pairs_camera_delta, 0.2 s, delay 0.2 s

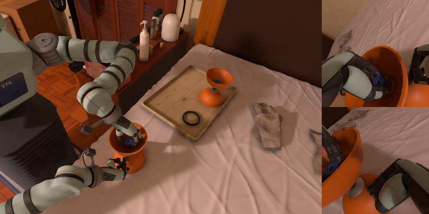R -132 190 674, 17 -32 93, 83 55 4, 0, tips 18 37 67, 15 38 104, 5 37 62. L -110 120 648, -9 66 75, -98 -20 7, 20, tips 13 -21 105, 18 -54 105, 4 -54 105. Base. Camera 687, 9 -67 -74

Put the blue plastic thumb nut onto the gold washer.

R: position x=+0 y=+1 z=+3 rotation rx=-0.2 ry=-0.1 rz=+0.1 thumb thumb_x=+0 thumb_y=+0 thumb_z=+1 index index_x=-2 index_y=+10 index_z=+3 middle middle_x=+0 middle_y=+0 middle_z=+0 | L: position x=+0 y=+1 z=+2 rotation rx=-0.7 ry=+0.2 rz=+0.4 grip=-16 thumb thumb_x=+1 thumb_y=-11 thumb_z=-3 index index_x=+0 index_y=+6 index_z=-1 middle middle_x=+0 middle_y=+3 middle_z=-1 | base forward=+0 left=+0 turn_left=+0.0
